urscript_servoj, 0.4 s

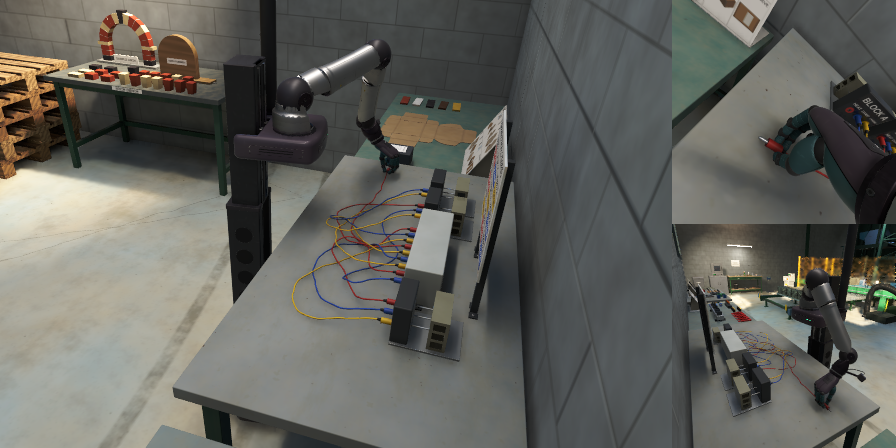R joints -46 74 26 85 87 -56 -38, 378 431 15, 0 0 -100, 98 -18 0, 9, tips 15 32 125, 24 58 125, 7 54 125, -10 41 65, -21 40 58. Torso joints 864. Base. Camera 359 -1482 855, -9 86 -51, 99 13 5
servoj([-0.8113, 1.2907, 0.4479, 1.4801, 1.5116, -0.9693, -0.6696])
rq_move(232)
set_thumb([0.015, 0.032, 0.125])
set_index([0.024, 0.058, 0.125])
set_middle([0.007, 0.054, 0.125])
set_ring([-0.010, 0.041, 0.065])
set_little([-0.021, 0.040, 0.058])
set_torso([0.864])
set_base([0.000, 0.000, 0.0000])

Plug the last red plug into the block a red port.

servoj([-0.8044, 1.2564, 0.4570, 1.5060, 1.5246, -0.9799, -0.6788])
rq_move(255)
set_thumb([0.017, 0.051, 0.118])
set_index([0.022, 0.049, 0.122])
set_middle([0.006, 0.046, 0.121])
set_ring([-0.010, 0.041, 0.060])
set_little([-0.020, 0.040, 0.055])
set_base([0.000, 0.000, 0.0001])
